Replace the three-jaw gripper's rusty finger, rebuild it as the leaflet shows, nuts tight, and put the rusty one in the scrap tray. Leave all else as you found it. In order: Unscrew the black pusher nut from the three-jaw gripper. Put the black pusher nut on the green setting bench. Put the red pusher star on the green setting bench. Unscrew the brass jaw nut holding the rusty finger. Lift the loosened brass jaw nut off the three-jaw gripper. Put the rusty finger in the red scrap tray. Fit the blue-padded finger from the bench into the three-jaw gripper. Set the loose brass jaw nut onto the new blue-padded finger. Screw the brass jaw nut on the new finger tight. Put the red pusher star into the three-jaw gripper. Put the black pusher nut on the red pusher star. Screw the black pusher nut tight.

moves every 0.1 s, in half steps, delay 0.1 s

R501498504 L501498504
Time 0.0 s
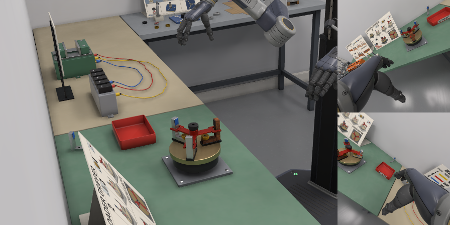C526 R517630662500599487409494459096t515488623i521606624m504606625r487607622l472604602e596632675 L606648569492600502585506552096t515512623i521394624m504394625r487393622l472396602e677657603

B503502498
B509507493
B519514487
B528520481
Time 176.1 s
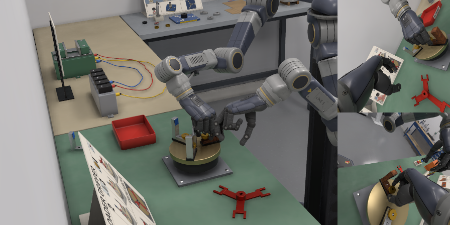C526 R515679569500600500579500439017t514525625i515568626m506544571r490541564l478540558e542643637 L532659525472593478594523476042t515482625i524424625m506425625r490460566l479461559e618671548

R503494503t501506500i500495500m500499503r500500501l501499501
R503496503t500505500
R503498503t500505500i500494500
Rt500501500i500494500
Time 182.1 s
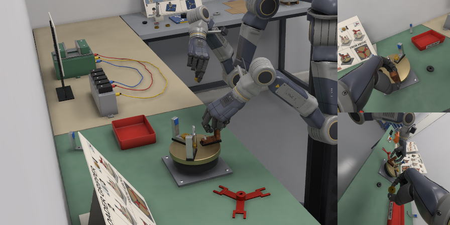C526 R515658638476596483515486402010t515529624i515563625m507545562r490543556l478542551e555678683 L525674572489594532595500532030t515476624i524430625m506432625r490460566l479461559e611680568

Li500504500m500505500
Lt500497500i500504500m500505500
Lt500496500i500504500m500505500
Lt500496500i500504500m500505500
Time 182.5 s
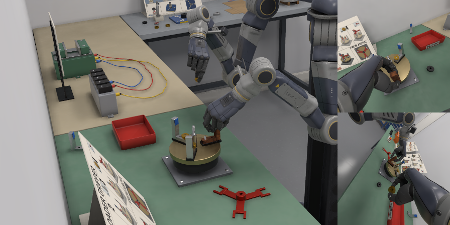C526 R515658638476596483515486402010t515529624i515563625m507545562r490543556l478542551e555678683 L525674572489594532595500532021t515472624i524435625m506438625r490460566l479461559e611680568

Lt500496500i500504500m500505500
Lt500496500i500504500m500502500
Lt500496500i500504500m500500499
Lt500501500i500504500
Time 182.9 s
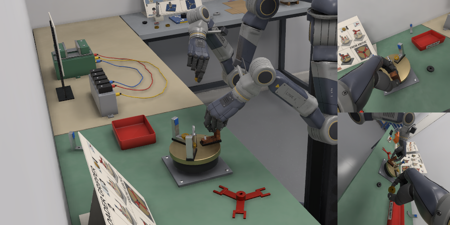C526 R515658638476596483515486402010t515529624i515563625m507545562r490543556l478542551e555678683 L525674572489594532595500532012t515468624i524440625m506441626r490460566l479461559e611680568

Lt500499500i499500500m500502500
Lt500495498i499502499m500504499r500500499
Lt501490497i499504498m500506498r500500497l500500498
Lt501488496i500505498m500506497l501500497
Lt501489497r500500497
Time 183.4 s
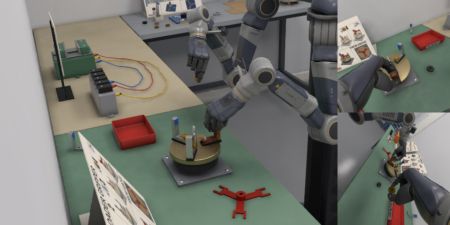C526 R515658638476596483515486402010t515529624i515563625m507545562r490543556l478542551e555678683 L525674572489594532595500532010t515466624i523441625m506441625r490460564l479461558e611680568

Lr500500497l501499497
Lr500500497
Lr500500497l500500498
Lm499506498r500499497l500500498
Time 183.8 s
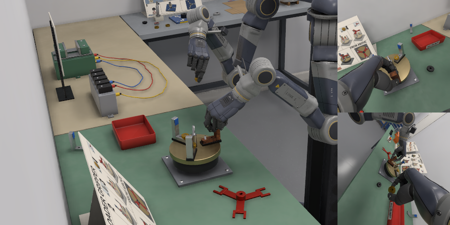C526 R515658638476596483515486402010t515529624i515563625m507545562r490543556l478542551e555678683 L525674572489594532595500532010t515466624i524441625m507441625r490460561l479460555e611680568

Lt501488496i499506498m499507497l500500498
L502496501t502481493i498509497m499510495r500499498l500499498
L502494501m500511495r500499498
L502492501t502480493i498509497l500499499
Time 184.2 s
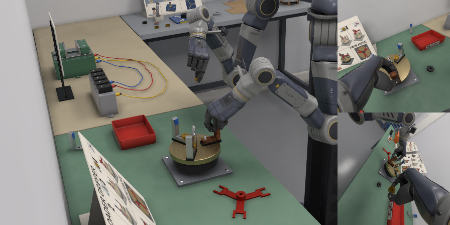C526 R515658638476596483515486402010t515529624i515563625m507545562r490543556l478542551e555678683 L525674572489594532595500532009t515465624i524441625m506441625r490459558l479460552e611680568

L502488501m499511495r500499499l500499499
L502476501
L502464501
L502456501t502481493r499499499e477480453
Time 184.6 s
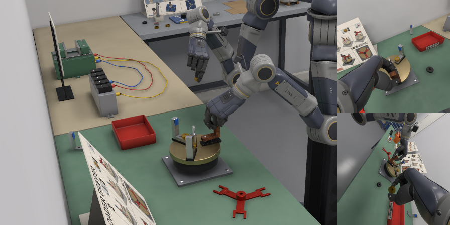C526 R515658638476596483515486402010t515529624i515563625m507545562r490543556l478542551e555678683 L525670572489594532595500532009t515465624i523441625m506441625r490458557l478459551e610679565

L501458504e476478455
R502500501 L494472516e476484470
L485488534500504500500e476490484
L471496555500506500500e465490490
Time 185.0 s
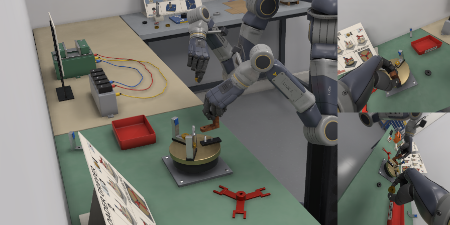C526 R515658638476596483515486402010t515529624i515563625m507545562r490543556l478542551e555678683 L524664575489594532595500532009t515465624i523441625m506442625r490458556l478459551e604675557

L457498572500508500500e452486487
L447500579498510501500e440480487
L436500578498512501500e431476492
L427502568501512502500e430470496
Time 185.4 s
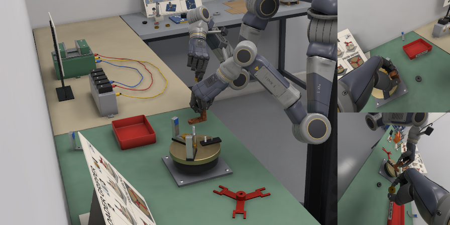C526 R515658638476596483515486402010t515529624i515563625m507545562r490543556l478542551e555678683 L514664590492594532597500525009t515465624i523441625m506442625r490458556l478459551e594672554

L420506560501514502500e433468499
L416510553501514502500e434468503
Rt500510497 L412512548501514502500e436466509
L409516544501512502500e440466514
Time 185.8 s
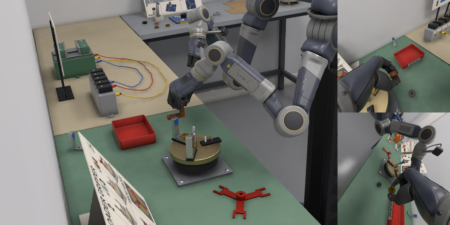C526 R515658638476596483515486402010t515529624i515563625m507545562r490543556l478542551e555678683 L496666603496594533599499515009t515465624i523441625m506442625r490458556l478459551e579665554

L411518544501512502500e441466520
L413520545501512502500e443466526
L413522545501512502500e443464532
L413524545501512504500e445462540
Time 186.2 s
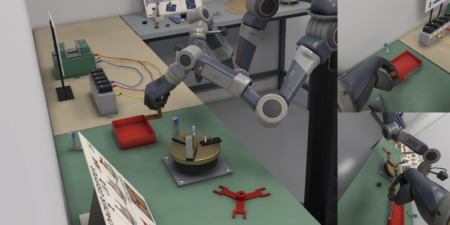C526 R515658638476596483515486402010t515529624i515563625m507545562r490543556l478542551e555678683 L478670611499594533600499506009t515465624i523441625m506442625r490458556l478459551e565657559

L417522544501510504500e449460545
L433518539501508502500e455464545
L449516532501506502500e464470540
L468516518t501481493
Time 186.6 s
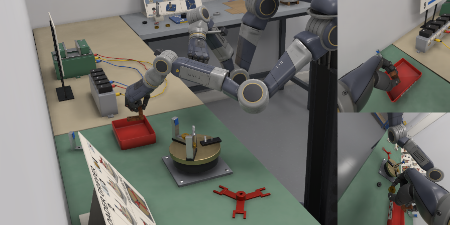C526 R515659638476596483515486402010t515529624i515563625m507545562r490543556l478542551e555678683 L460676622502594534600499497009t515465624i523441625m506442625r490458556l478459551e554648568

L483516507
L496510499501500502500
hold
L503498497501500502500
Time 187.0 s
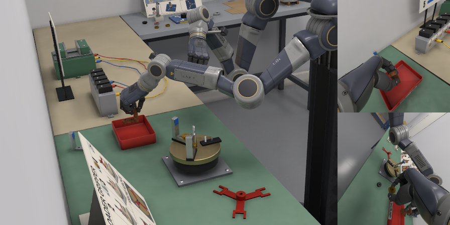C526 R515658638476596483515486402010t515529624i515563625m507545562r490543556l478542551e555678683 L456679624502594534600499496009t515465624i523441625m506442625r490458556l478459551e551646572

hold
hold
L505508496498504501500
L509520495498508501500
